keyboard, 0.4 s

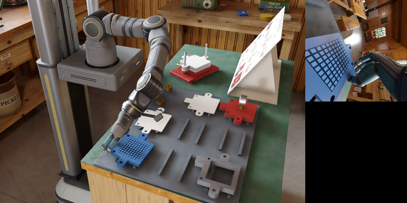R -130 618 697, -45 88 13, -42 -8 -91, 21, tips 13 22 104, 18 57 105, 3 55 105. Base. Camera 657, 0 55 84, 100 1 0

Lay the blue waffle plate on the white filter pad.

> d2 f5 s1 i2 q1 j7 x15 thumb -2 0 0
